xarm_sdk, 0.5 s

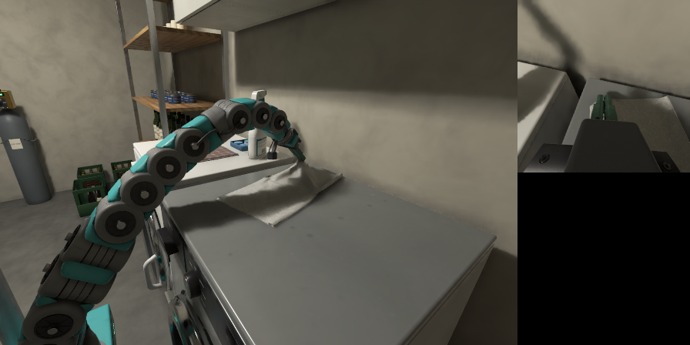R 834 62 891, 74 12 -67, 16 -99 0, 2. Camera 233 -537 1155, 53 77 -37, 83 -56 2
arm.set_servo_cartesian([834.3, 62.3, 891.1, 179.9, -48.1, 9.1])
arm.set_gripper_position(19)

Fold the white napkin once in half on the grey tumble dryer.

arm.set_servo_cartesian([838.0, 72.7, 878.9, 179.9, -48.0, 9.1])
arm.set_gripper_position(0)
